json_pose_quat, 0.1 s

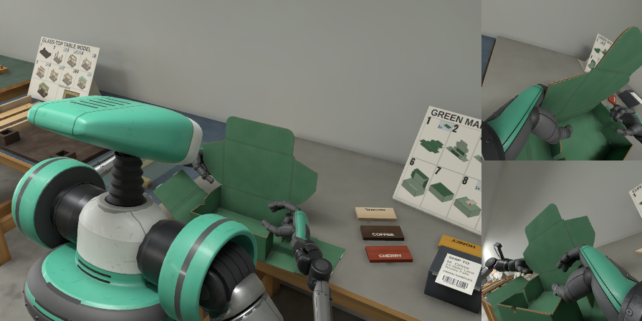R 480 -82 895, 10 98 -16, 88 -1 48, 31, tips 15 24 124, 24 70 126, 6 70 125, -10 40 66, -21 39 60. L 536 131 921, -16 -85 -50, -98 11 14, 41, tips 15 -19 124, 24 -75 125, 7 -75 125, -10 -40 67, -21 -39 59. Base. Camera -417 -610 1629, 72 50 -48, 56 -83 -2
{"right": {"position": [0.480, -0.082, 0.895], "rotation": [0.301, -0.419, -0.637, -0.573], "gripper": 0.031, "thumb": [0.015, 0.024, 0.124], "index": [0.024, 0.070, 0.126], "middle": [0.006, 0.070, 0.125], "ring": [-0.010, 0.040, 0.066], "little": [-0.021, 0.039, 0.060]}, "left": {"position": [0.536, 0.131, 0.921], "rotation": [0.409, 0.603, -0.623, 0.286], "gripper": 0.041, "thumb": [0.015, -0.019, 0.124], "index": [0.024, -0.075, 0.125], "middle": [0.007, -0.075, 0.125], "ring": [-0.010, -0.040, 0.067], "little": [-0.021, -0.039, 0.059]}, "base": [0.000, 0.000, 0.000]}

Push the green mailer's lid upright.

{"right": {"position": [0.480, -0.081, 0.888], "rotation": [0.298, -0.415, -0.637, -0.577], "gripper": 0.041, "thumb": [0.001, 0.015, 0.123], "ring": [-0.010, 0.040, 0.067]}, "left": {"position": [0.527, 0.129, 0.921], "rotation": [0.379, 0.592, -0.641, 0.309], "ring": [-0.010, -0.041, 0.066]}}
